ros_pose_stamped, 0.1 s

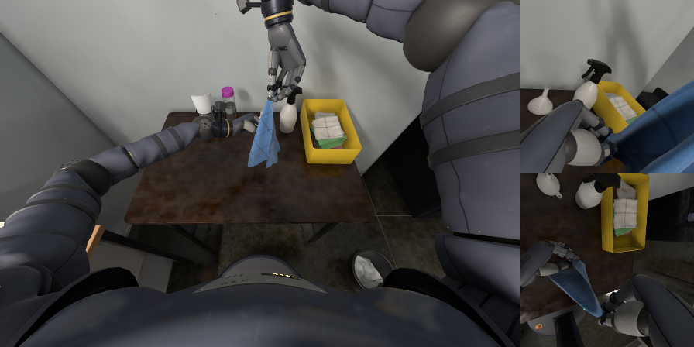R 523 -31 1037, -67 28 -69, 35 -70 -62, 0, tips 15 42 126, 22 51 126, 4 49 127, -13 47 121, -27 49 109. L 578 -28 852, -28 -87 -41, -95 31 0, 0, tips 15 -40 125, 22 -52 126, 4 -49 125, -13 -47 122, -28 -49 110. Base. Head 0 57. Camera 120 0 1301, 54 0 -84, 0 -100 0
right_pose: {position: {x: 0.5234, y: -0.0313, z: 1.0370}, orientation: {x: -0.873, y: -0.287, z: 0.300, w: 0.257}}
right_gripper: {position: 0.0000}
right_thumb: {thumb_x: 0.0153, thumb_y: 0.0421, thumb_z: 0.1258}
right_index: {index_x: 0.0220, index_y: 0.0514, index_z: 0.1260}
right_middle: {middle_x: 0.0040, middle_y: 0.0487, middle_z: 0.1265}
right_ring: {ring_x: -0.0129, ring_y: 0.0468, ring_z: 0.1211}
right_little: {little_x: -0.0274, little_y: 0.0487, little_z: 0.1092}
left_pose: {position: {x: 0.5776, y: -0.0283, z: 0.8522}, orientation: {x: 0.494, y: -0.678, z: 0.321, w: 0.439}}
left_gripper: {position: 0.0000}
left_thumb: {thumb_x: 0.0153, thumb_y: -0.0402, thumb_z: 0.1255}
left_index: {index_x: 0.0216, index_y: -0.0525, index_z: 0.1262}
left_middle: {middle_x: 0.0045, middle_y: -0.0488, middle_z: 0.1254}
left_ring: {ring_x: -0.0130, ring_y: -0.0468, ring_z: 0.1217}
left_little: {little_x: -0.0281, little_y: -0.0489, little_z: 0.1096}
base: {forward: 0.0000, left: 0.0000, turn_left: 0.000}
head: {pan: 0.002, tilt: 1.001}

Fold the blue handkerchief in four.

right_pose: {position: {x: 0.5237, y: -0.0325, z: 1.0356}, orientation: {x: -0.874, y: -0.296, z: 0.296, w: 0.248}}
right_thumb: {thumb_x: 0.0168, thumb_y: 0.0597, thumb_z: 0.1200}
right_index: {index_x: 0.0201, index_y: 0.0404, index_z: 0.1220}
right_middle: {middle_x: 0.0048, middle_y: 0.0437, middle_z: 0.1238}
right_ring: {ring_x: -0.0128, ring_y: 0.0467, ring_z: 0.1211}
right_little: {little_x: -0.0271, little_y: 0.0493, little_z: 0.1092}
left_pose: {position: {x: 0.5756, y: -0.0251, z: 0.8538}, orientation: {x: 0.495, y: -0.683, z: 0.313, w: 0.436}}
left_thumb: {thumb_x: 0.0160, thumb_y: -0.0570, thumb_z: 0.1195}
left_index: {index_x: 0.0203, index_y: -0.0419, index_z: 0.1222}
left_middle: {middle_x: 0.0045, middle_y: -0.0455, middle_z: 0.1237}
left_ring: {ring_x: -0.0129, ring_y: -0.0473, ring_z: 0.1216}
left_little: {little_x: -0.0275, little_y: -0.0494, little_z: 0.1095}
